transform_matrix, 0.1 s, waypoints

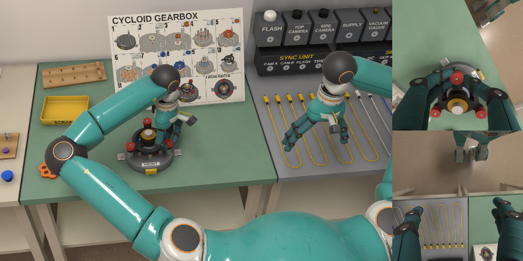R 346 -136 205, 0 0 -100, 0 100 0, 126, tips 0 -75 146, 12 74 147, -12 74 147. L 489 223 88, 3 -2 -100, -83 56 -4, 18, tips 0 18 146, 12 -16 147, -12 -16 147. Base. Camera -418 302 1081, 68 -12 -72, -13 -99 4
right matrix: -1.000 0.000 0.000 0.346 0.000 1.000 0.000 -0.136 0.000 0.000 -1.000 0.205; gripper: 0.126; thumb: 0.000 -0.075 0.146; index: 0.012 0.074 0.147; middle: -0.012 0.074 0.147
left matrix: -0.560 -0.828 0.034 0.489 -0.828 0.560 -0.021 0.223 -0.002 -0.040 -0.999 0.088; gripper: 0.018; thumb: 0.000 0.018 0.146; index: 0.012 -0.016 0.147; middle: -0.012 -0.016 0.147
base: 0.000 0.000 0.000

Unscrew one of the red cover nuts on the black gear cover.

left matrix: -0.053 -0.998 0.039 0.489 -0.999 0.053 0.000 0.223 -0.002 -0.039 -0.999 0.088; gripper: 0.002; thumb: 0.000 0.001 0.138; index: 0.012 -0.003 0.142; middle: -0.012 -0.002 0.142
